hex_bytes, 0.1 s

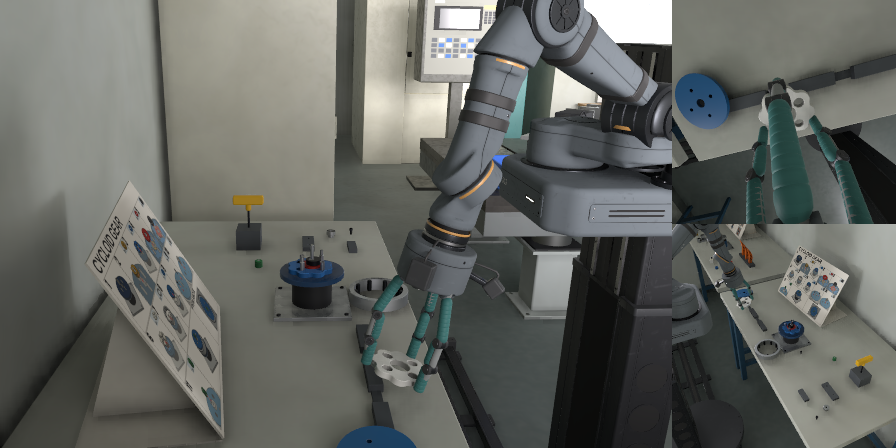R 102 474 822, -26 96 -2, -51 -12 85, 84. Base. Camera 532, 0 30 95, 100 -2 0

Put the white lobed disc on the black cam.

80D89077881A7DA7F1645800800800
